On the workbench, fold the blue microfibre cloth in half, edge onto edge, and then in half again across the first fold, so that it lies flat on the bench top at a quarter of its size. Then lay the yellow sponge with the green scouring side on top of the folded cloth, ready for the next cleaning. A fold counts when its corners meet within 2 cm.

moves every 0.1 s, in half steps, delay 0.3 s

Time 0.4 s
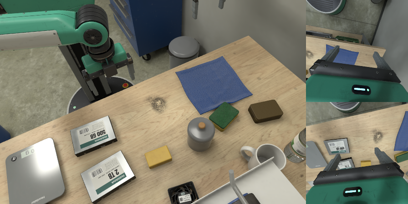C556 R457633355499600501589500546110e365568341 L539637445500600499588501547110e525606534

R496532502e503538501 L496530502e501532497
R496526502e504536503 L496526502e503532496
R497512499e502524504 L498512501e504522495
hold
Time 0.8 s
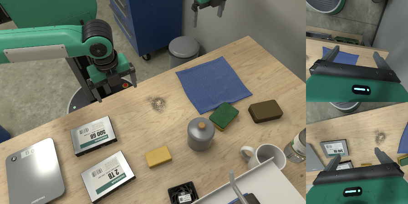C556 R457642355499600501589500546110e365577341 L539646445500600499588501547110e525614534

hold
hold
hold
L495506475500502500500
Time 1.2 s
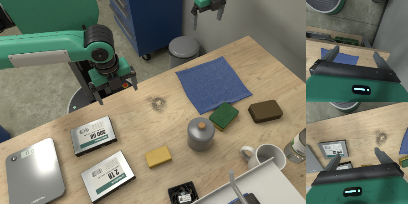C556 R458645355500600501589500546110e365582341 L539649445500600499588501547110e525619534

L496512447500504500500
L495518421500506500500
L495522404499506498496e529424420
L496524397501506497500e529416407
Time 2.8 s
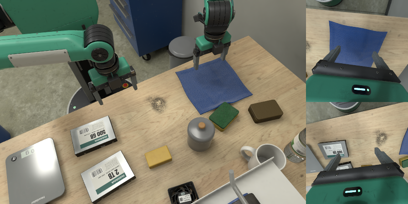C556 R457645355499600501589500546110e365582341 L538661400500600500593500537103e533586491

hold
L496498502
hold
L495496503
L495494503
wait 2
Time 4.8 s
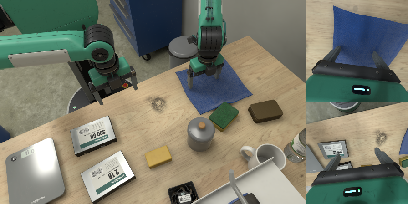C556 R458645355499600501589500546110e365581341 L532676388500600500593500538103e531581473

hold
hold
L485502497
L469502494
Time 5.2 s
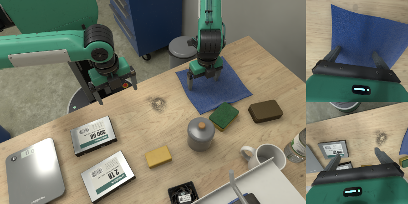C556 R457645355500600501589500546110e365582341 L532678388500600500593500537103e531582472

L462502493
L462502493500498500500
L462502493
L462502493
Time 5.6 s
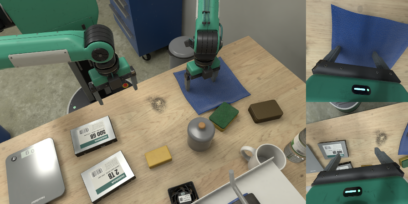C556 R458645355499600501589500546110e365582341 L528678387500600500593500538103e531581471

L461502492
L461502492
L461502492502498499500
L467502493
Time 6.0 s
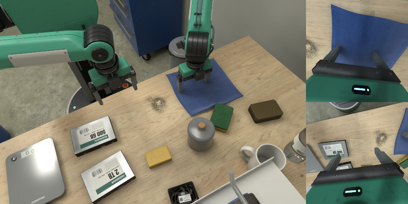C556 R457645355499600501589500546110e365582341 L521678385500600500592501538103e530580468

L477502496
hold
hold
hold
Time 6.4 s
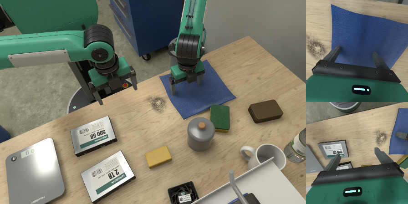C556 R457645355499600501589500546110e365582341 L514678383500600500592500539103e528578464

R511504503505514497496 L496492502
R524510503510530492493 L496478502
R533512502511536492500 L498456501
R531510503511534492496 L500442500500502500500
R531510506511536492500 L506454499500512500500
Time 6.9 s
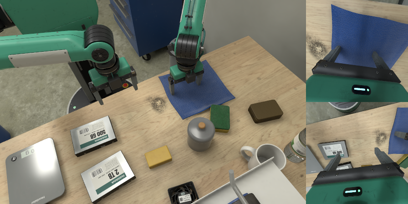C556 R458645355500600502590499543108e366582341 L514678383500600500592500539103e528577464

R530510504511536494496 L517478498500522500500
R532510501512536493500 L522488495500526500500
R534512500511534492497 L524490494500528500500
R533510502511534492500 L524488494500528500500
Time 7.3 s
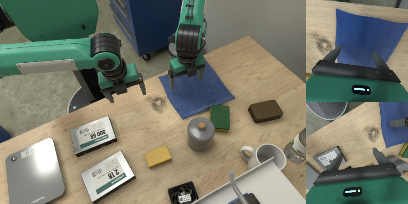C556 R466648356507599510598491517099e369586341 L515668383500600500593500536103e528574467

R531510503511536492496 L522488495500528500500
R531510503511536492500 L520490496500528500500
R530510501510534492497e515510506 L520490496500528500500
R531508499510534492500 L522490495499526498500
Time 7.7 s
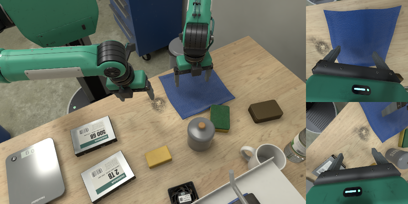C556 R474651356515598515599486490092e372590342 L520666382499600500599501516103e528576468

R532508501511534492496 L523490496499526498500
R533510502511536492500 L523490496502528499500
R532510501511536492496 L522492495502528499500
R532510501511534492500 L521494493500526500500
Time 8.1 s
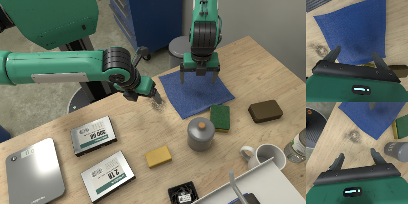C556 R481654356525595518591483463085e374592342 L526665380499600500600501495103e529578469

R530510500511534492497 L522494495500526500497
R532508501511536492500 L523494496500528500500
R531508499510534492496 L522496495500528500494
R531508499510534492500 L522496495500528500500
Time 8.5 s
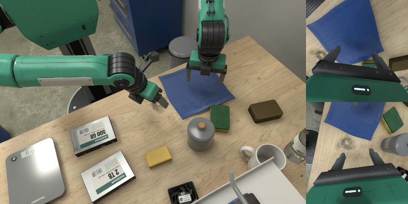C556 R489656356534592518577483439077e377595343 L531663379500600500597501475103e530579468

R531510499511536492496 L522496495499528498493
R532510501511536492500 L522498495499528498500
R531508499511534492497e521504513 L520500496500526500494
R531508499511534492500e525500516 L522500495500526500500
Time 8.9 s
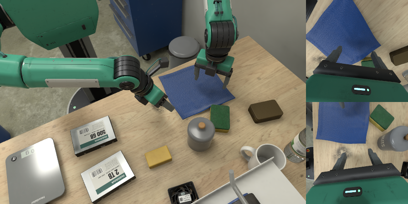C556 R496659355543589515558485420070e380596344 L537663378499600501589501455094e530581467

R531508499510534492496 L522500495500528500493
R530508497510536492500 L522500495500528500500e494498481
R530508497511536492497 L523502496500526500494e492492477
R527508499510532492500 L520500496499526498500e496500480
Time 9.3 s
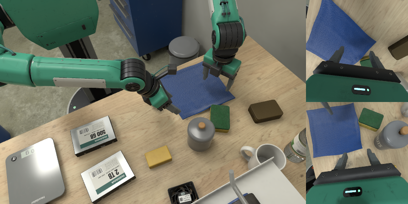C556 R504661355552585510534491406063e384596347 L542663376499600500578501438081e531583466

R524506498508528493500 L520502496499528498493e500510484
R513502499505518497500 L523504496500528500500
L523502496500526500495
L520502496500526500500
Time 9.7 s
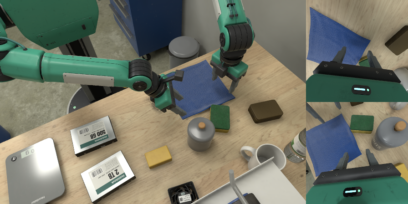C556 R511664354558582503508498400056e389595351 L547664375499600500564501423068e530582463

L518500495500524500500
L510500497499514498500
hold
hold
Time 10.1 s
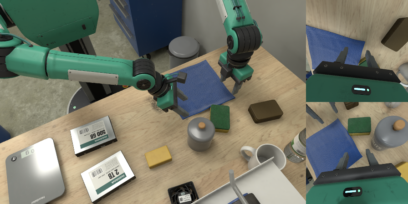C556 R513664354559581500500500400056e391594353 L553665374499600500546501411056e530585461

R496498502 L496496502500500500500
hold
hold
hold
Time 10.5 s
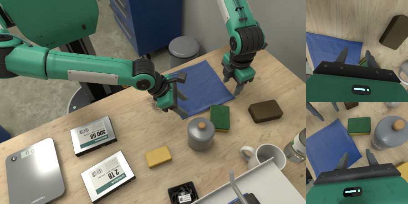C556 R513664354559581500500500400056e391594353 L554666373500600500541500409056e530585461

R495496503
hold
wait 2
R498520505501500497480 L504518498500500500479
R501540511 L506540494
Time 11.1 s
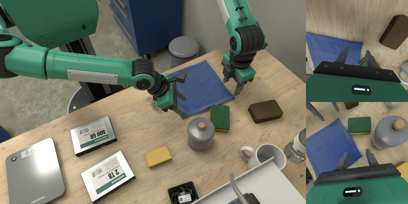C556 R513664354559581500500500400056e390594353 L554666373500600500540500409056e530585461

R502548508 L504548495e496518472
R502540504 L504542498501500497500e493506470
R497532504 L498530501e493502474
R496522502 L496522500e493502479
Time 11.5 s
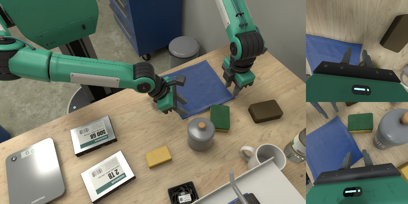C556 R514670355559580500500500400036e391597353 L555672372499600500540500409035e530588459

R496512502 L496512502e496504484
Le497504490
hold
hold
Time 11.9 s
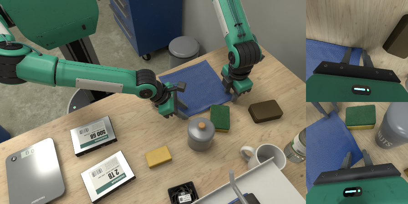C556 R514677356559580500500500400036e393601353 L556678372500600501540500409036e529587455

R497502499 L496504502
R496504500 L496506502
R496504502 L498506501
hold
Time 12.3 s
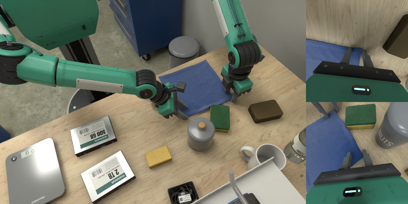C556 R514677356559580500500500400036e393602353 L556678372500600501540500409036e529587454

hold
R496502505 L497504506
R493502508498500501490 L494502510498500501490
R492502511 L493502513
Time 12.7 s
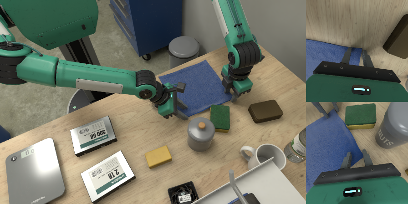C556 R514677356560580500500500400036e393602353 L556678372500600501540501409036e529587454

R492502514501500502490 L492502514500500500490
R493502513501500502490 L493502513500500500490
R492502511500500500490 L494502510500500500490
R493502508500500500492 L496504509500500500492
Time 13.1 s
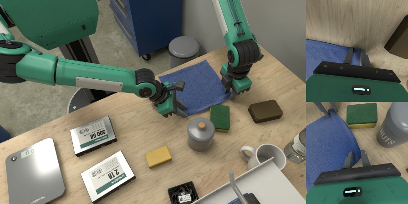C556 R513677357560580500500500400025e393600353 L555678374500600500540500408024e529587456

R494502506501500502492 L495502507500500500493
R496502502499500503495 L497502506
R496498505 L498500505
R495478507500500500500 L498490505
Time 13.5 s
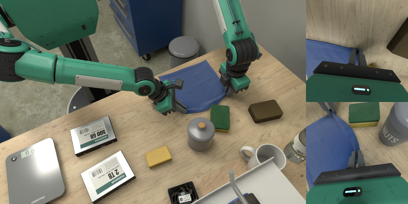C556 R513677359560580500500500400006e392599353 L554678375500600500540500408008e529586458

R492454511 L498476508
R490442515500496500500 L494462510
R487448523500490500500 L492456511
R489462522500480500500 L492458514e496478509
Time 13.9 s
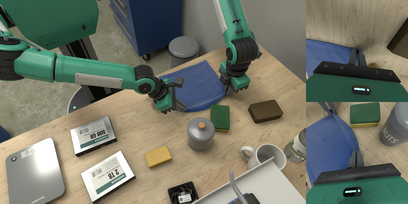C556 R512675359559581500500500400003e392598354 L554677376500600500540500408008e530586459

R489474522500468500500 L490460519e497478515
R489480522500462500500 L487460526502504499500
R488480525500462500500 L484462534502506499500
R489478529500462500500 L483466539500506500500
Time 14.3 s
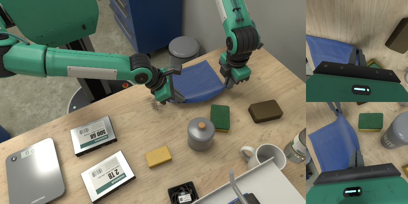C556 R511665364559581506511500401003e389593352 L553669378500600500540500408008e529581462

R487480530500462500500 L481472545500506500500
R484484529500460500500 L479482548500506500500
R484488529500462500500 L479494548500504500500
R484492529500462500500 L479506546501502502500
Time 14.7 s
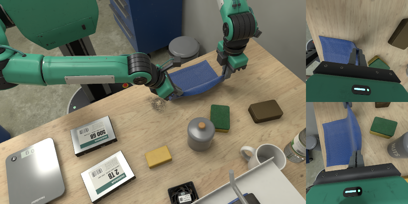C556 R509661369555581523538500408003e387600348 L550662386500600500536500407008e529577471

R483496532500464500500 L480516543
R479506541500476500500 L482522542
R476514552500490500500 L483526539
R472528561500496500500 L484526538
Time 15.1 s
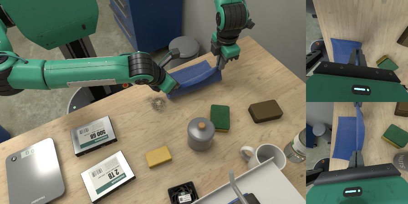C556 R506659375546581537563500422002e387606348 L547661396500600500534500406008e530577482

R471538564 L485526535
R474540557e503506501 L486520528
R479532546e504502503 L490514519
R488516527 L494506510
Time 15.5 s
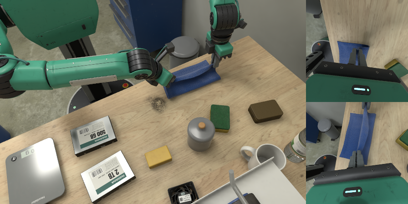C556 R501664387543581540569499428002e386608347 L543668404500600500534500406008e532580490

R494504510 L496500505
hold
hold
hold
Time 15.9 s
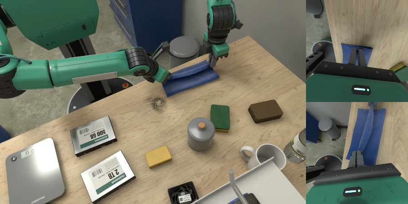C556 R498670395543581540569499428002e386608347 L542671407500600500534500406008e532582494

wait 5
R492504511 L492506511
R488512520 L488514520
R487514526 L487516523
R487512523 L490512519
